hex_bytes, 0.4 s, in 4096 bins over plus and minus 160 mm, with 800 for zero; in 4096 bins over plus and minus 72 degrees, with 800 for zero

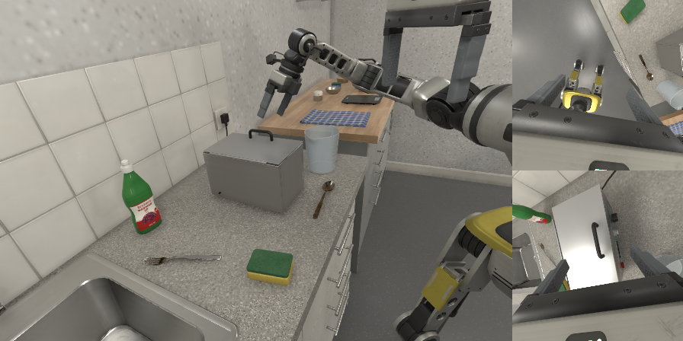R 20 246 815, -47 88 1, 50 26 82, 110. L 218 102 393, 0 100 0, -27 0 96, 110. Camera 504, -5 48 88, 99 11 0

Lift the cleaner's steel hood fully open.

8117FC93F8028048038DE800800800800800800000
